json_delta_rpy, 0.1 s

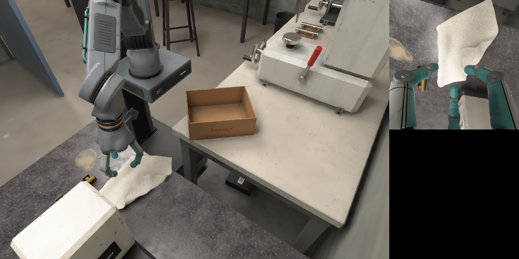R 443 -467 197, 0 -11 -99, 96 -28 3, 54, tips 0 -43 147, 27 16 147, -27 15 146. Camera 866 -655 771, -43 53 -73, 80 60 -3

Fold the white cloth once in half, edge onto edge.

{"arm": {"position": {"x": 6.0, "y": 21.8, "z": 0.3}, "rotation": {"roll": -1.4, "pitch": 0.1, "yaw": 0.8}}}
